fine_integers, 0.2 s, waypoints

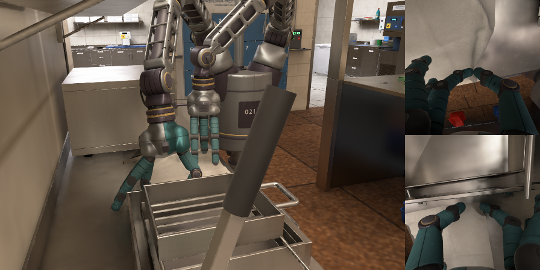R 785 -543 32, 22 6 -97, -12 -99 -8, 40, tips 0 -35 232, 37 163 207, 0 33 235, -37 164 206. L 493 -357 69, 1 0 -100, -97 26 -1, 0, tips 0 18 230, 37 -124 232, 0 -9 232, -37 -124 232. Camera 1651 -696 525, -91 26 -32, 28 96 -1
78512,-54337,3194,-30453,2002,-3360,3956,0,-3499,23163,3685,16347,20679,0,3286,23460,-3685,16382,20634,49293,-35713,6924,-19079,24888,-42,0,0,1797,23027,3685,-12411,23237,0,-903,23155,-3685,-12418,23213

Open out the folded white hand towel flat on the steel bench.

78475,-54368,2867,-30402,1993,-3347,4547,0,-3563,23159,3685,16374,20655,0,3859,23606,-3685,16385,20630,49094,-35798,7834,-19078,24888,-41,0,0,414,22483,3685,-12416,23231,0,1112,22201,-3685,-12400,23225
